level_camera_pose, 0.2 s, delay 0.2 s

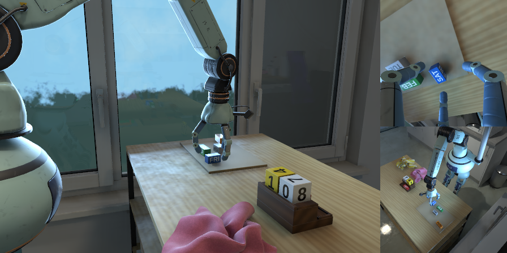R 77 298 909, -3 100 6, -58 4 -81, 84, tips 0 -49 147, 43 25 147, -43 25 147. Base. Camera 352, 0 24 97, 100 0 0
R519575477497600506442504419084t500500500i500500500m500500500 B500500500

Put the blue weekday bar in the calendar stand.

R519578477497600506442504419073t500505500i496498500m504498500
